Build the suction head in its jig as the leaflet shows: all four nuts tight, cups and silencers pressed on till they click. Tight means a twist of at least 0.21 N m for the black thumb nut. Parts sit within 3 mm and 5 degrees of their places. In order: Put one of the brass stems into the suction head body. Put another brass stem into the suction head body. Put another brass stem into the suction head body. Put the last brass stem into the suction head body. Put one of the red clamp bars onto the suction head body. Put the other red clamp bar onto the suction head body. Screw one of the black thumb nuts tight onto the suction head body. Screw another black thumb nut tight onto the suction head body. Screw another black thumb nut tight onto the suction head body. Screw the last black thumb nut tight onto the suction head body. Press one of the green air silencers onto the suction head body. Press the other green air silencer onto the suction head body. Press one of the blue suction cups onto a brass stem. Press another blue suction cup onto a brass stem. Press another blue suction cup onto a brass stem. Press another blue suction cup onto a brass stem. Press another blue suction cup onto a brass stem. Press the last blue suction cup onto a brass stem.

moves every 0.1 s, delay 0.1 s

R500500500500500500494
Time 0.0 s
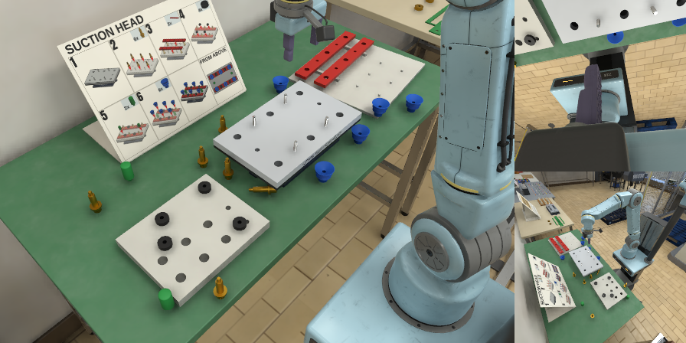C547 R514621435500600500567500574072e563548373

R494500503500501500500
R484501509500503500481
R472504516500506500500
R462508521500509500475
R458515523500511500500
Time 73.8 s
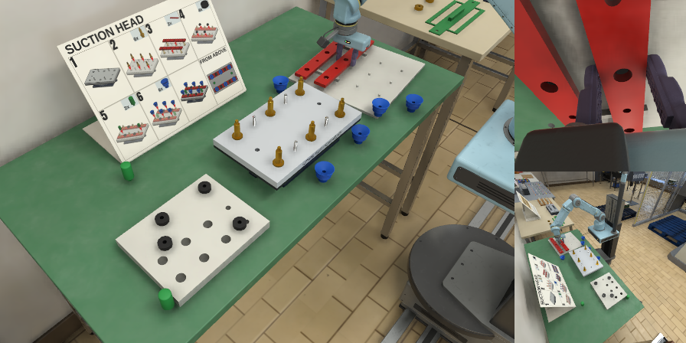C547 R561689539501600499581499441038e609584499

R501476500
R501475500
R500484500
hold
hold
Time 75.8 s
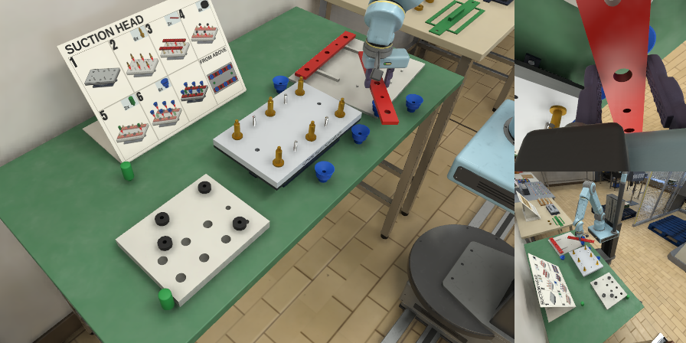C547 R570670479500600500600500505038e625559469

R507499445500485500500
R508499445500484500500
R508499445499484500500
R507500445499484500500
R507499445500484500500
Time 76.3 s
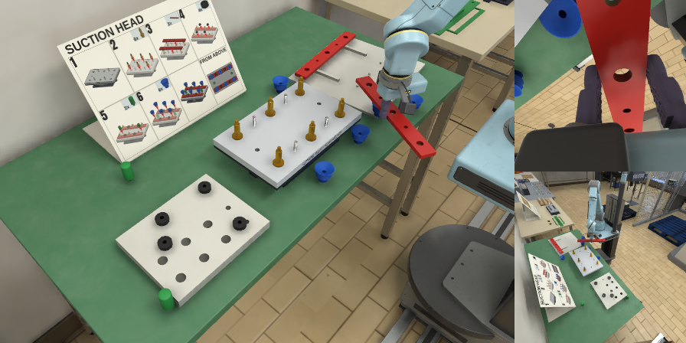C547 R575670446500600499593500537038e627556457

R508500445500485500500
R508504445500484500500
R507510451500483500500
R504524465500483500500
R502536480500484500500e472520489
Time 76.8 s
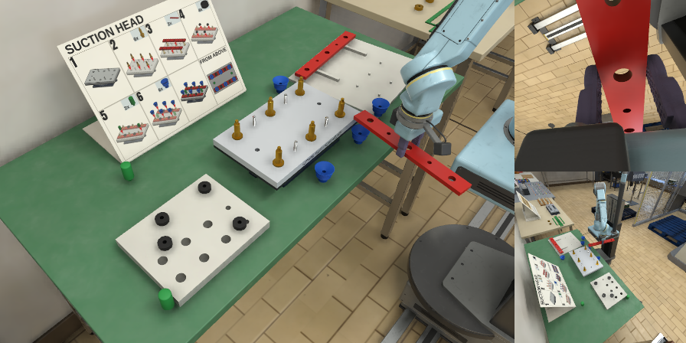C547 R579673418500600500577500564038e625558445

R501535492499490500500
R501525498499496500500
R501512500
hold
hold
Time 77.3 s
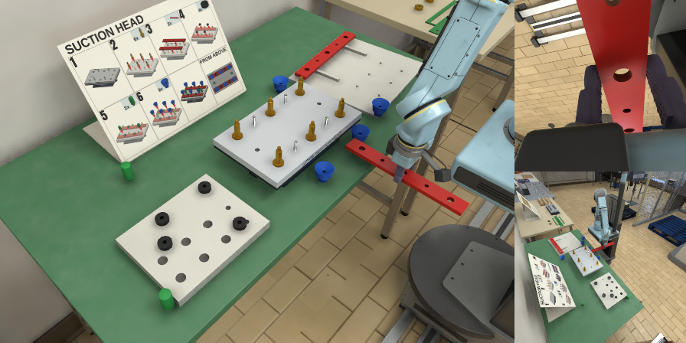C547 R579687414500600499568501573038e614566440

hold
hold
R495501504501499500500
R490502509501498500500
R485502514
R482500518
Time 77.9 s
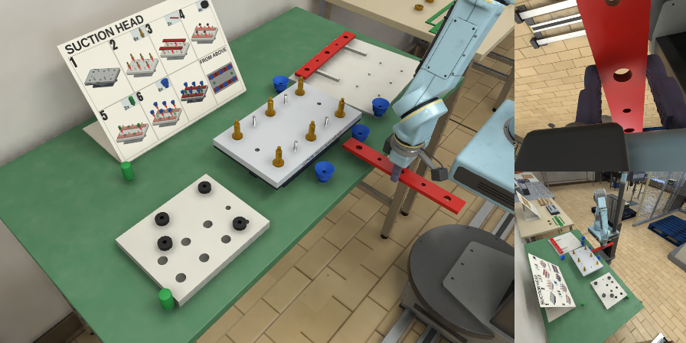C547 R577688416500600500567500574038e613567441

R480499520
R478499520
R479499519
R480499519
R481500519
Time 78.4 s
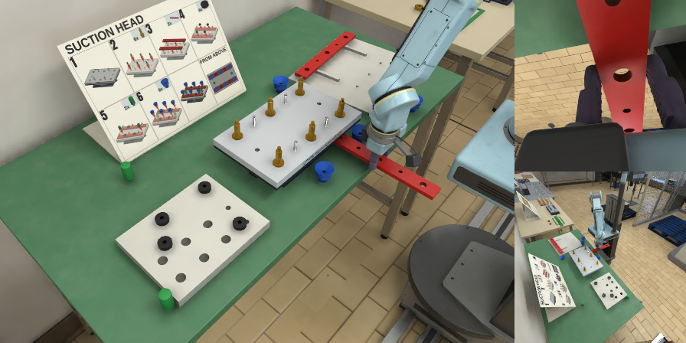C547 R567688425500600500567500575038e608570449

R482501517501500501500
R489504511503500502500
R495508504504500504500
R499510500504501505500
R500509500504500505500
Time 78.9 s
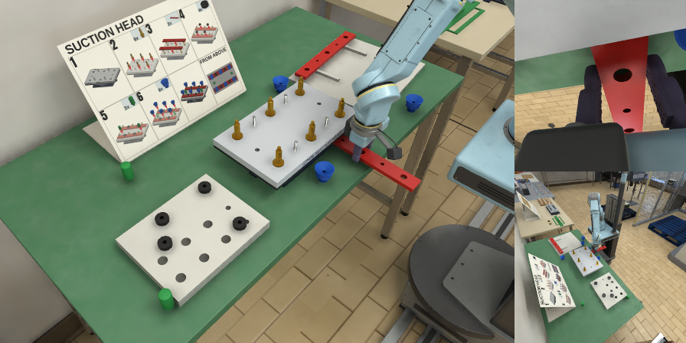C547 R559690433497600503567500575038e605573450

R500504500503500503500
hold
hold
R501500500500500500515
R501500500500500500509
